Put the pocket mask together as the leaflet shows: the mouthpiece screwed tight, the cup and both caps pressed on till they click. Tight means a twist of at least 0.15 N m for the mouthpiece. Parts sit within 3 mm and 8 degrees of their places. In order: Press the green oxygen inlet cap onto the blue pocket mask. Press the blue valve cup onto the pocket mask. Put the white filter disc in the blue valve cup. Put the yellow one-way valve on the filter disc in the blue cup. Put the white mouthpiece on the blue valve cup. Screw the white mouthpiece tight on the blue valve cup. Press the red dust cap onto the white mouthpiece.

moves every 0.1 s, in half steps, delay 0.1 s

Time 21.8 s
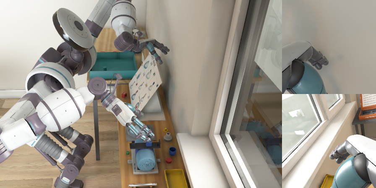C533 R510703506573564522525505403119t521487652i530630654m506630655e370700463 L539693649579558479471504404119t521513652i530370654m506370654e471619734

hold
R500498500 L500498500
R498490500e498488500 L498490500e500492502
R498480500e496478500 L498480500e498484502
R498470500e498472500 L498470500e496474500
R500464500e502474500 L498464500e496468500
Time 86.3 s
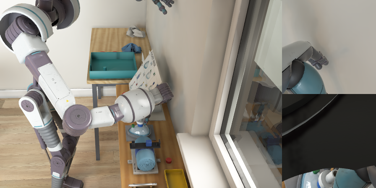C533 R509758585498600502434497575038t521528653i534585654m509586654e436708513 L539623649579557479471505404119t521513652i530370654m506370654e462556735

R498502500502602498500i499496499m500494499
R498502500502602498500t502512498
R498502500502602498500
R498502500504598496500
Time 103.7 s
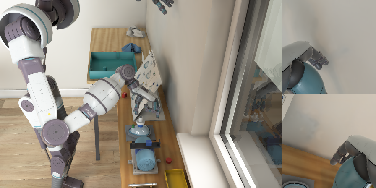C533 R518742577501599487596496473060t522503653i522612655m509554593e412727515 L539623649579557479471505404119t521513652i530370654m506370654e462556735

R565498435482496505500t500511500i500490500
R557510432482496503500t500510500i500490500
R551520430484498501500t500509500i500490500
R541530433484498501500t500509500i501490500e506478479
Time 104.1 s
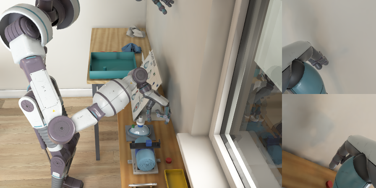C533 R531743562497597474597496476040t521516653i521600655m509554593e420721513 L539623649579557479471505404119t521513652i530370654m506370654e462556735

R533540437482496503500t500509500i500494500
R525550438482496503500t500508500i501494500
R520560440482496503500t500503500i500495500
R518564445482496501500t500503500
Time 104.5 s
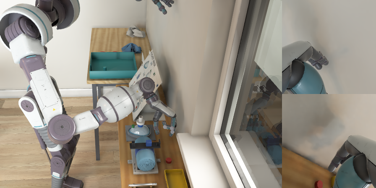C533 R538751548495593463597497478026t521526654i522590655m509554593e421717509 L539623649579557479471505404119t521513652i530370654m506370654e462556735

R520568448484496501500t501504499i501494499m500500499
R518568451486496503500t500501500i500499500
R517566457486496503500e500500502
R512556467488498501500t500499500m500500501
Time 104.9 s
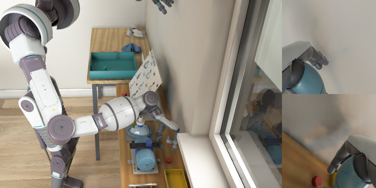C533 R542765536493587452598497481021t521529653i522586655m509554592e420717509 L538623649579557479471505404119t521513652i530370654m506370654e462556735

R508542479492498499500i500501500
R503526492
hold
R500500500500500500500
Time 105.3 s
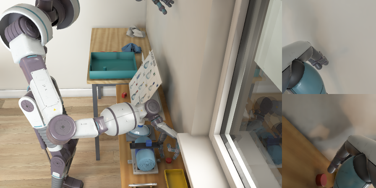C533 R544772532493585448598497482022t521528653i522588655m509554593e420718510 L539623649579557479471505404119t521513652i530370654m506370654e462556735

hold
hold
R502506496
R502510494
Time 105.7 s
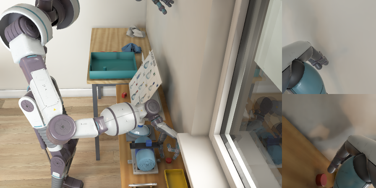C533 R544772532493585448598497482022t521528653i522588655m509554593e420718510 L539623649579557479471505404119t521513652i530370654m506370654e462556735

R502516494
R502516496
R500516498
R500512500
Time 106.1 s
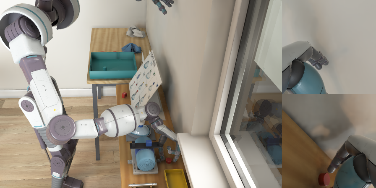C533 R544775531493585448598497482022t521528653i522588655m509554593e420719511 L539623649579557479471505404119t521513652i530370654m506370654e462556735

hold
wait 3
Rt502500501
R500500500t502501501i500498500
Rt501505500i500494500
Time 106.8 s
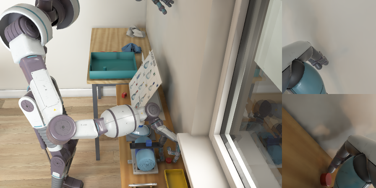C533 R544776531493585448598497482022t520529653i522588655m509554593e420719511 L538623649579557479471505404119t521513652i530370654m506370654e462556735

Rt501508500i501491500
Rt501506500i501494500
Rt501505500i501494500
Rt501501499i500498499
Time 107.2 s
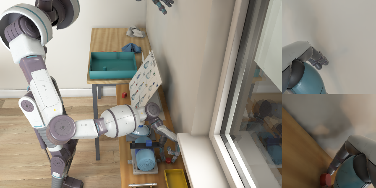C533 R544776531493585448598497482013t520534654i523580655m509554593e420719511 L538623649579557479471505404119t521513652i530370654m506370654e462556735

Rt502505499i501494499m500500498
Rm500499496
R500500500t501505499
R500494500t501506499i501494499m500500496
R500486500t501505499m500500496
R498468506i500496499m500500496
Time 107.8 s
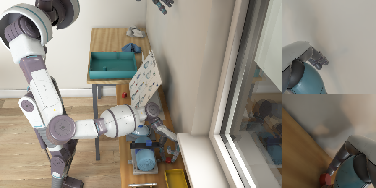C533 R544776531493585448598497482012t521534653i524579655m509554589e420719511 L539623649579557479471505404119t521513652i530370654m506370654e462556735

R495452516m500501497
R485440539t500504499e510490495
R477436562e514494503
R470440580e517502515
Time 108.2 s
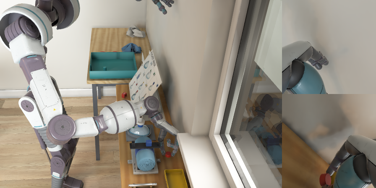C533 R543767535494585448598496482012t521534653i523579655m509555585e421717510 L539623649579557479471505404119t521513652i530370654m506370654e462556735

R469442591t501505499i501495498e522506522
R465444593498492502500i501494498
R463446593498484502500t501506499m500500499
R457452593500478502500t501507499i501494499m500500498
